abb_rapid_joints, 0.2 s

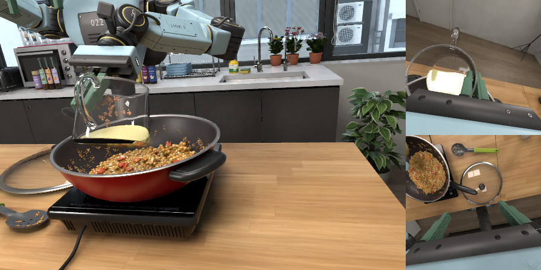R joints 106 3 -71 74 -78 113 -104, 421 27 433, 0 0 -100, 0 -100 0, 110. L joints 63 44 -60 90 35 -54 49, 670 266 254, 84 -8 -53, -4 -100 8, 7. Torso joints 420. Camera 1081 549 349, -92 -20 -34, -19 98 -8
T_ROB_R: MoveAbsJ [106.4,3.4,-71.1,74.4,-78.5,113.0,-103.9], vmax, fine, tool0;
T_ROB_R: g_MoveTo 110.0;
T_ROB_L: MoveAbsJ [63.1,44.2,-59.5,90.3,34.8,-53.6,48.6], vmax, fine, tool0;
T_ROB_L: g_MoveTo 7.0;
Set_torso [420.4];

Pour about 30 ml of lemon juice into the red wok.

T_ROB_R: MoveAbsJ [106.4,3.5,-71.0,74.6,-78.4,113.0,-103.8], vmax, fine, tool0;
T_ROB_L: MoveAbsJ [60.5,44.7,-58.6,92.3,28.1,-50.7,52.1], vmax, fine, tool0;
T_ROB_L: g_MoveTo 0.0;
